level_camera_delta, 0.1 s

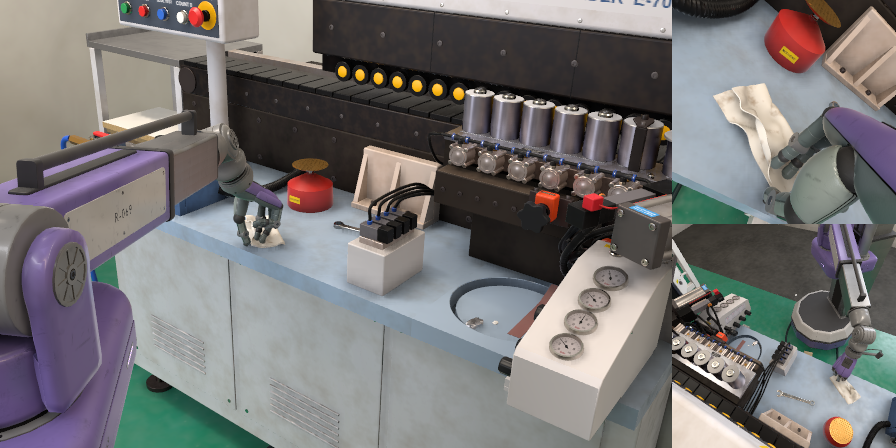R -152 617 1296, -7 99 -8, 72 11 68, 17, tips 15 31 122, 24 63 123, 7 62 122, -8 31 78, -18 32 71. Camera 669, 1 41 91, 100 -2 0

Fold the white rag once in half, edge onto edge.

R505503505500500500504t500500500i501503501m500506502r500500500l501501500
